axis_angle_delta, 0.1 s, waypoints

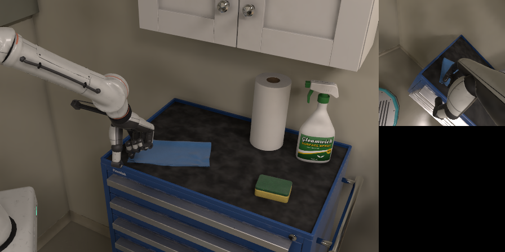R 461 171 985, -11 -18 -98, 56 80 -21, 35, tips 22 29 161, 21 108 164, 9 62 105, -14 57 94, -30 56 85. Camera 354 -919 1791, 23 81 -53, 96 -27 0

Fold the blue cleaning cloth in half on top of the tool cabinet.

position: -0.3 -0.9 5.9; rotation: 0.68 0.73 0.05 0.3; gripper: 3.5; thumb: -0.1 -0.1 0.2; index: 0.0 -0.2 0.2; middle: 0.0 0.0 -0.1; ring: 0.0 0.0 -0.1; little: 0.0 0.0 0.0
